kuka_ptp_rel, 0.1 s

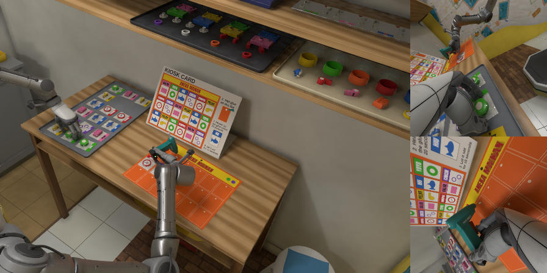R joints 44 32 -33 96 78 -57 122, 712 3 89, 0 100 4, 45 4 -89, 31, tips 14 22 137, 30 76 140, 9 62 128, -15 62 126. L joints 89 91 -109 107 139 -41 -69, 530 414 23, 0 0 -100, -30 95 0, 52, tips 13 -17 134, 26 -85 136, 6 -85 135, -11 -44 71. Torso joints 612. Base. Camera 93 -716 1063, 58 45 -68, 68 -73 9

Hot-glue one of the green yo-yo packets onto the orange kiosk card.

R: GRIP(15.8)
L: GRIP(42.3)
L: SET_middle({middle_x 0.0, middle_y -1.4, middle_z 0.0})
